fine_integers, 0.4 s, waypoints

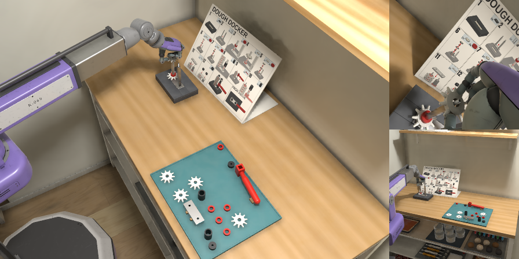R 821 -29 135, 2 -4 -100, 97 -26 3, 15, tips 17 23 104, 17 73 105, 7 34 78, -8 30 71, -17 31 63. Base. Camera 29 -940 1172, 45 44 -78, 70 -71 0
82084,-2899,13502,24586,18861,-98,1550,1686,2307,10426,1688,7331,10470,675,3383,7843,-799,2973,7085,-1724,3066,6333,0,0,0

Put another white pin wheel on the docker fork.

82079,-2839,12672,24584,18860,-95,1183,1715,2585,10390,1767,7070,10494,672,3381,7831,-818,2975,6957,-1651,3079,6379,0,0,0
